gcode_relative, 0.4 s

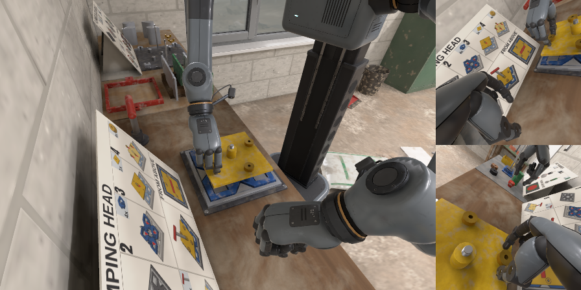R 614 61 859, 0 0 -100, 51 86 0, 18, tips 17 22 123, 26 70 125, 6 44 75, -13 40 66. L 686 327 915, 0 0 -100, -57 82 0, 24, tips 17 -19 124, 26 -74 125, 6 -44 75, -13 -41 66. Camera 906 402 1324, -51 -55 -66, -75 66 2

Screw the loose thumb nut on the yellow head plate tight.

T1 G91 G1 X0.4 Y2.3 Z-0.2 A0.0 B0.1 C34.6 S17.7
T2 G91 G1 X-0.1 Y0.4 Z0.0 A0.0 B0.0 C0.0 S24.0
